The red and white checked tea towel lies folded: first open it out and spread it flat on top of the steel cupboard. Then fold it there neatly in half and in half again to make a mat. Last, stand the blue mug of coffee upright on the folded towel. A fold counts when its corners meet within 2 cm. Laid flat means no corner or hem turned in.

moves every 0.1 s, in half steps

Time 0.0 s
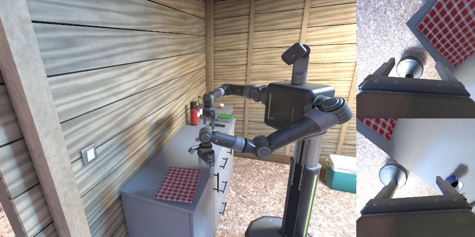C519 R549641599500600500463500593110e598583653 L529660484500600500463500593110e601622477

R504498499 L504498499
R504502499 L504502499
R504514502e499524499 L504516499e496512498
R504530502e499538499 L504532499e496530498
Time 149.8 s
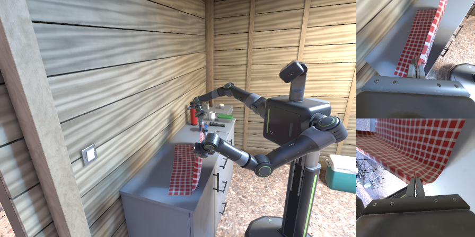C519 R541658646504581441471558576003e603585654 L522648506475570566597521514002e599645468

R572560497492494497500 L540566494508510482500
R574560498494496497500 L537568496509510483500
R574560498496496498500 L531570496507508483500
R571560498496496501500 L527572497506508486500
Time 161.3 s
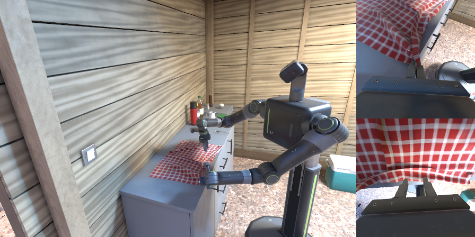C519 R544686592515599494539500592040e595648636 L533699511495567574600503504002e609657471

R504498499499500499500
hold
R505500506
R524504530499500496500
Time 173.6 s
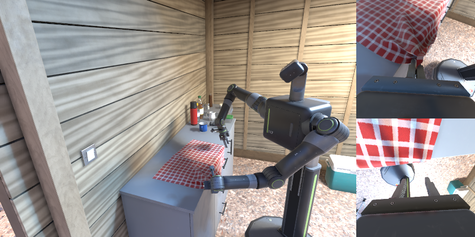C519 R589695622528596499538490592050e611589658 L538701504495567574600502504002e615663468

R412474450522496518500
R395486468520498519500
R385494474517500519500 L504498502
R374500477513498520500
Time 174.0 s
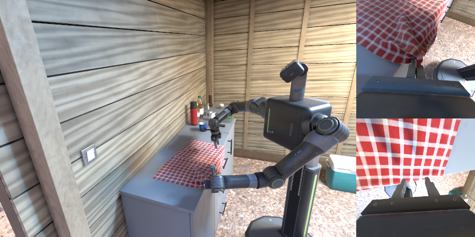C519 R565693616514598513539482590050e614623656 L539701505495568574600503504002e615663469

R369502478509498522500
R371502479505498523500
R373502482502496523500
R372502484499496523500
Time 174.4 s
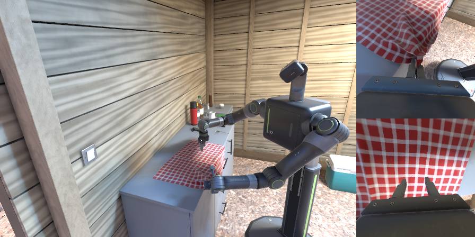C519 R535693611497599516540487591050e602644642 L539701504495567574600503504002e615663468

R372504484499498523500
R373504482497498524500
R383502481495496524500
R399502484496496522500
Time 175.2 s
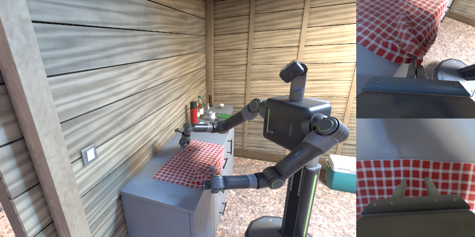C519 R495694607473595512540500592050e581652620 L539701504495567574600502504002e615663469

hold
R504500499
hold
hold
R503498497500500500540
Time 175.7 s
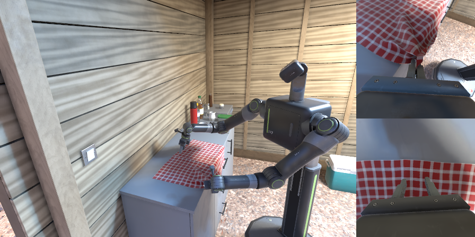C519 R495694607473595512540500592050e581653620 L539701504495567574600502504002e615663469

R504498499500500500540
R504498499500500500540
R503496500500500500540
R501496499500500500540
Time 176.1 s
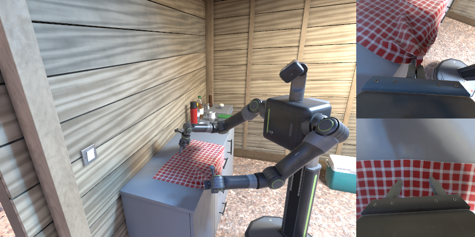C519 R495694607473596512540500592079e581653620 L539701504495567574600503504002e615663469

R501498499500500500538
R504498499
hold
hold
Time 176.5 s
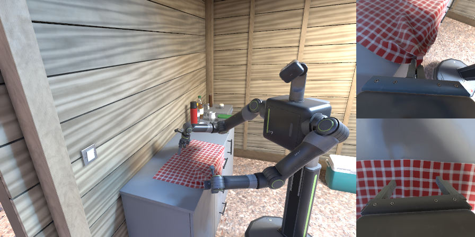C519 R495694607473596512540500592110e581653620 L539701504495567574600502504002e615663469

hold
R509500510500502503500
R523506531500508503500
R532514541500512500500
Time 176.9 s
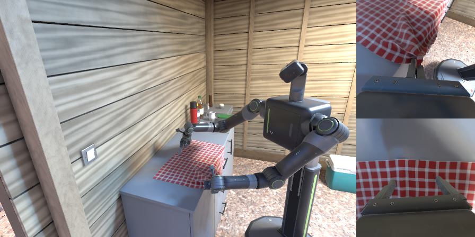C519 R498696611473595513544500590110e583652623 L539701504495567574600502504002e615663469

R531520537500512500500
R520524525500508500500
R511526512500506500500
R506524503
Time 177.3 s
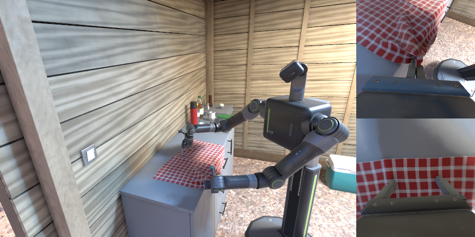C519 R502702616474595514549500587110e587653626 L539701504495567574600502504002e615663469

R503522500
R504514499
R504504499
hold
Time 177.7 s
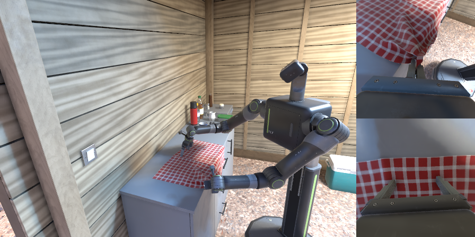C519 R502704616473595515549500587110e588654625 L539701504495567574600503504002e615663469

hold
L503498500500500500540
L503498500500500500540
L503498500500500500540
L501498499500500500540
L501498499500500500540
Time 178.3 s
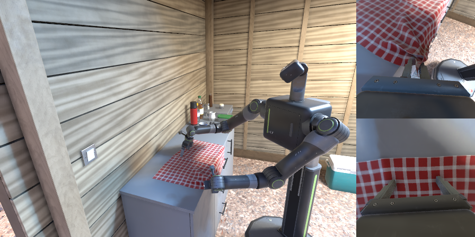C519 R502704616473595515549500587110e588654625 L539701504495567574600502504025e615663469

L501498499500500500537
hold
hold
hold
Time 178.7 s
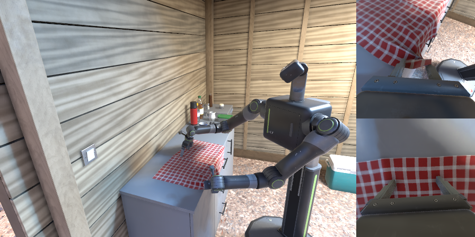C519 R502704616473595515549500587110e588654625 L539701504495568574600502504055e615663469

hold
hold
hold
L504496496
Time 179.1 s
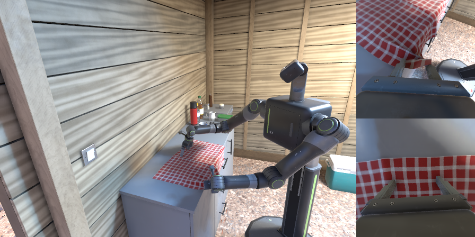C519 R502704616473595515549500587110e588654625 L539701504495568574600502504055e615663468

L505484482
L509468465
L516458446498498504500
L526456433497496508500
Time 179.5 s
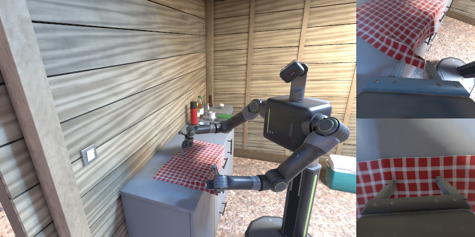C519 R502704616473595515549500587110e588654625 L541694495493568573600505506055e617665465

L539456424495496512500
L550456415492494518500
L554458411491490519500
L554458411491490519500
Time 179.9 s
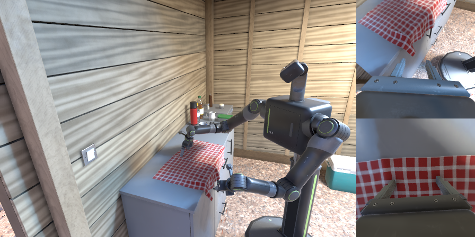C519 R502704616473595515549500587110e588654625 L552684476479571567598519511055e627672456

L554458411489492521500
L556458409486492521500
L556458409481492517500
L553458412477490516500
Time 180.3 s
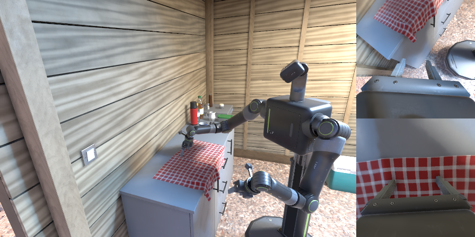C519 R502704616473595515549500587110e588654625 L563675456464575555593534514055e640676441

L549462420472490514500
L543468431471490513500
L534472445475492511500
L526478457481494509500
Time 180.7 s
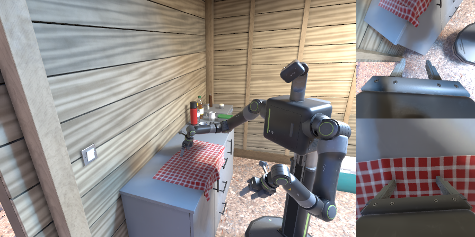C519 R502704616473595515549500587110e588654625 L572668442453580537588546512055e649674427

L515490475488496505500
hold
hold
hold
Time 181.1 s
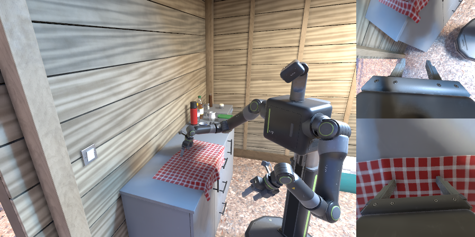C519 R502704616473595515549500587110e588654625 L573667440452581534587547512055e652674425

hold
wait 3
R491504508
R479504516500498500500
R471504521500496500500
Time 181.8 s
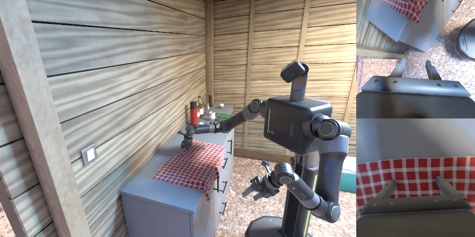C519 R499704618473595515548500588110e586653624 L573667440452581534587547512055e652674425

R466504525500496500500
R465504527500496500500
R466504528500496500500
R466504528501494501500 L503498500
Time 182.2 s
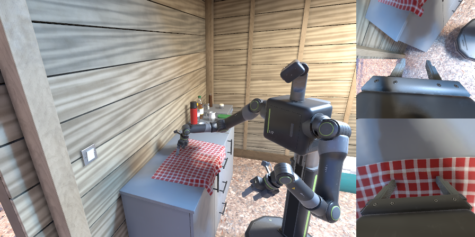C519 R492704623473595513545500589110e579650621 L573667440452581534587547512055e652674425

R465504527501494504500
R465504527504494507500
R466504528505496512500
R467504527505496512500
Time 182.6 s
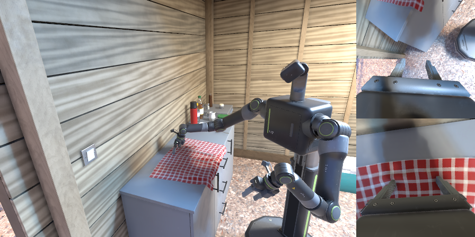C519 R483703629468594514542500591110e574647619 L573667440452581534587547512055e652674424

R470504524504496510500
R475504520502498509500
R479504516503498506500
hold
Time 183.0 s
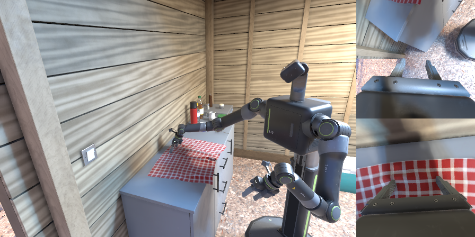C519 R477703633462591516540500592110e570645616 L573667440452581534587547512055e652674424

R500504503
hold
hold
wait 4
R509478481500496500490
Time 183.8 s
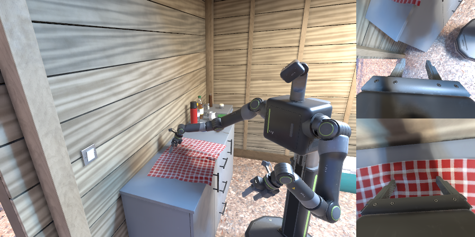C519 R477703634462591516539500592110e570644616 L573667440452581534587547512055e652674424

R518456457500492497490
R528450429499482493467
R538458401499472490500
R543468386501466489500
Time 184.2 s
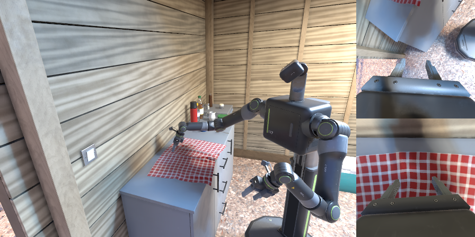C519 R482695619464593511527499596080e575647619 L573667440452581534587547512055e652674424

R546476383502460487500
R544480382503454489500
R544482382502452490500
R544484382502450490500
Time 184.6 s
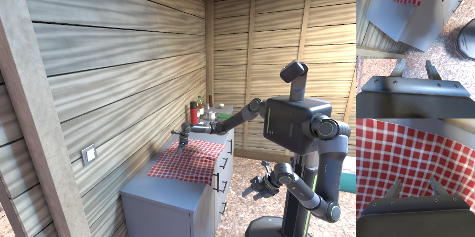C519 R491691593470595502494496600077e577654614 L573667440452581534587547512055e652674424

R544486382503448492500
R546490381502448493500
R549496381500450494500
R548504384500452497500
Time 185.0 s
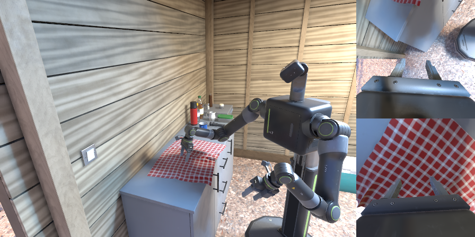C519 R501689567475597493456495590077e577661601 L573667440452581534587547512055e652674424

R548510386497454497500
R547514388497458497500
R545514392496462498500
R540510407496470498500
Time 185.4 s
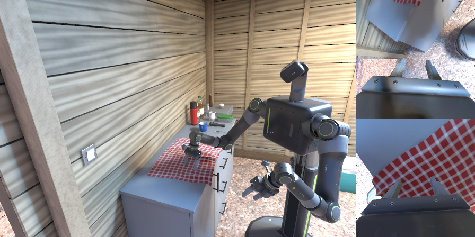C519 R511692542481597484429497571077e580669583 L573667440452581534587547512055e652674424

R534508424496480498500
R527508440496488498500 L501498501
R522506453497492500500
R513502475
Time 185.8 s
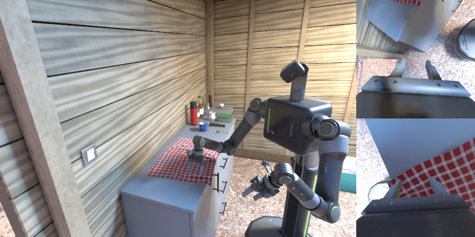C519 R517694528483597480422499562077e584673571 L573667440452581534587547512055e652674424

R505500493
hold
hold
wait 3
R501498504
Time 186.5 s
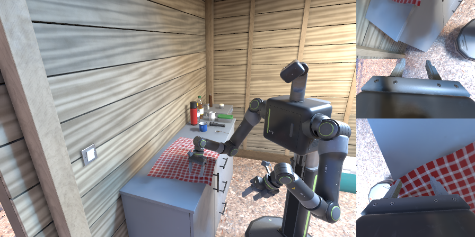C519 R517694527483596480421499562077e584673570 L573667440452581534587547512055e652674424

hold
hold
hold
R499514496500486500500
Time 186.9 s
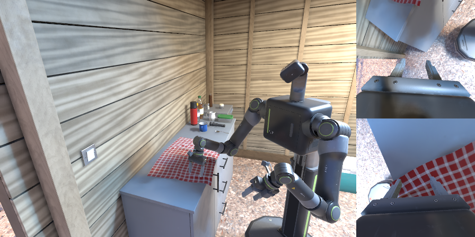C519 R517695527484596479420499561077e584673570 L573667440452581534587547512055e652674424

R496530493500474500500
R495532494500474500500
R497530497500478500500
R499526499500486500500
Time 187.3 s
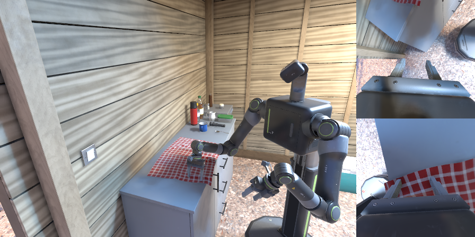C519 R516701526488597477411500546077e584673570 L573667440452581534587547512055e652674424

R499522499
R489510494500502500500
R475504487500506500500
R464504481500508500500
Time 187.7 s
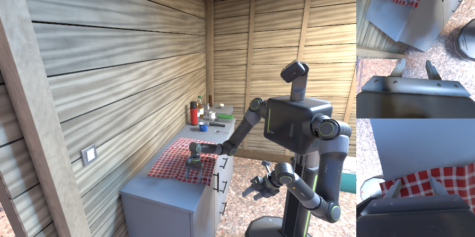C519 R512704523488597477411500546077e582671568 L573667440452581534587547512055e652674424

R459504478500510500500
R459504478500510500500
R461504481500508500500
R467504484499506501500
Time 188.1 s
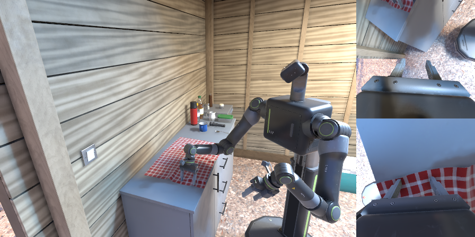C519 R503704519487597478414500551077e575666563 L573667440452581534587547512055e652674424

R475504487499506501500
R489504494
R496504498
hold
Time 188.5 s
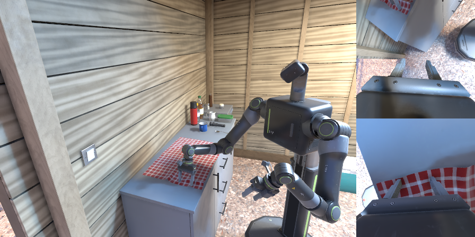C519 R500704517486596478415500553077e573663561 L573667440452581534587547512055e652674424

hold
hold
R504500504
R510478523501500499500
R516454548
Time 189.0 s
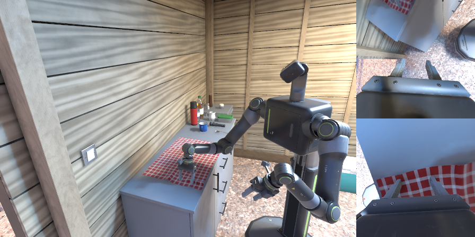C519 R501702519487597478415501553077e573664563 L573667440452581534587547512055e652674424

R524452581504500499500
R531466606506500497500
R535474619504498496500
R536480624504498496500
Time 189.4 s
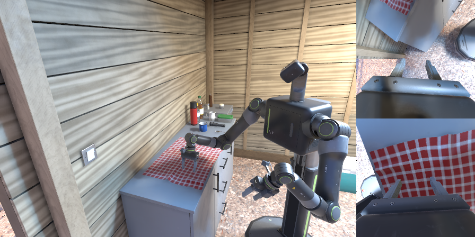C519 R508693544488598482415500552077e575666581 L573667440452581534587547512055e652674424

R538484625507498496500
R538484622507498496500
R538484622504498496500
R538484622504498496500
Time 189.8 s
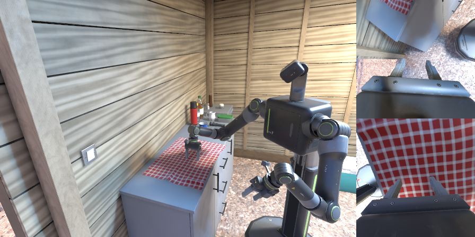C519 R516690571491599486414500551077e581662608 L573667440452581534587547512055e652674424

R538486622507498496500
R539490621507498496500
R541496620504498496500
R542500621504498496500
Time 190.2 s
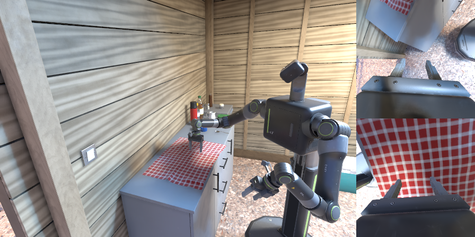C519 R524689599494599490413500550077e591648633 L573667440452581534587547512055e652674424

R543506620506498497500
R543510620506498497500
R543510620507498496500
R544510617507498496500
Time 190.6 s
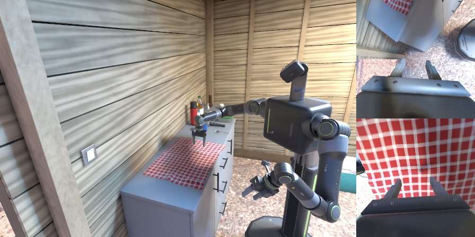C519 R533691626497600495412500548077e603628650 L573667440452581534587547512055e652674424

R544510614506498497500
R542510613506498497500
R537508601506500497500
R531506582504500499500
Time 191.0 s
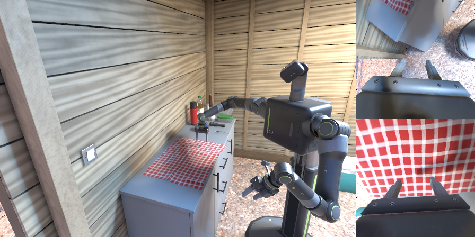C519 R541694647499600498412500548077e609612657 L573667440452581534587547512055e652674424

R525504564503500497500
R520502549
R513500526
R507498507
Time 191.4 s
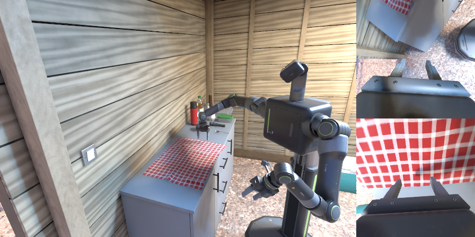C519 R544695658500600499412501547077e611609658 L573667440452581534587547512055e652674424

R504498499501500501500
hold
hold
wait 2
R503496497
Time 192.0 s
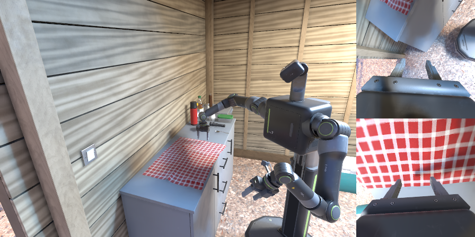C519 R545695658500600500412500548077e611608658 L573667440452581534587547512055e652674424

R504496496
hold
hold
hold
R503514500
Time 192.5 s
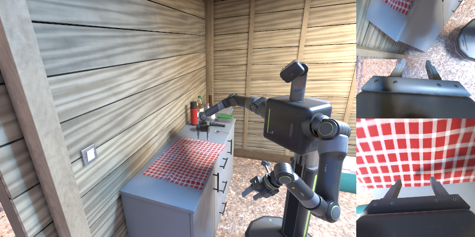C519 R545695658500600500412500548077e611608658 L573667440452581534587547512055e652674424

R503530500
R501534499
R501528499
R504522499
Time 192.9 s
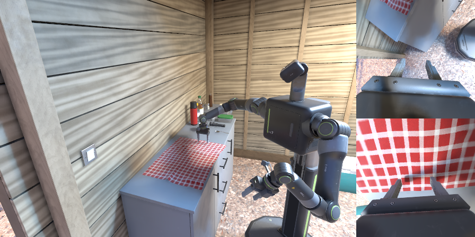C519 R545702658500600500412500548077e612618657 L573667440452581534587547512055e652674424

R503516500
R497508511500496500500
R490500522500494500500
R487500528500492500500
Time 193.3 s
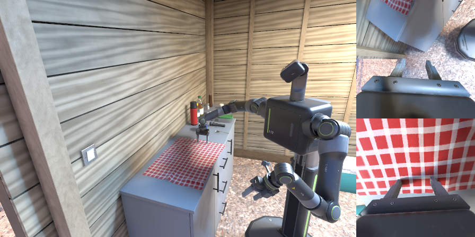C519 R543704660500600500411500545077e611622655 L573667440452581534587547512055e652674424

R486500529500492500500
R489500526500494500500
R492500521501494499500
R497500511
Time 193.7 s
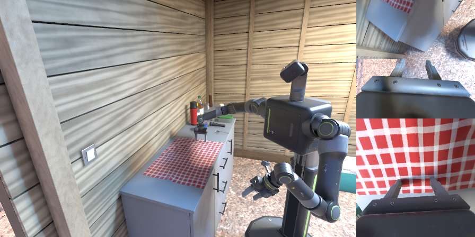C519 R540704666500600499409500541077e608625653 L573667440452581534587547512055e652674424

R501500504501500501500
hold
hold
hold
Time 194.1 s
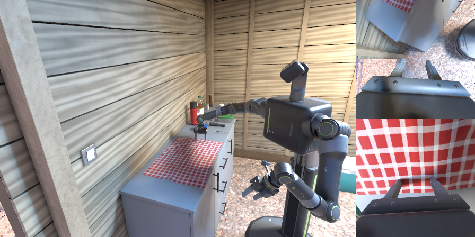C519 R540704667500600500408500540077e608625653 L573667440452581534587547512055e652674424

R489474485500504503533
R471450467503510506500
R448448442504522510500
R430458423503532516500
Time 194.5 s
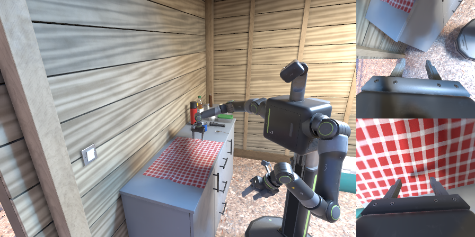C519 R531696658494600502414494551081e606621654 L573667440452581534587547512055e652674424

R421470415500540518500
R418476412499546520500
R417478411499550520500
R417480411496552520500
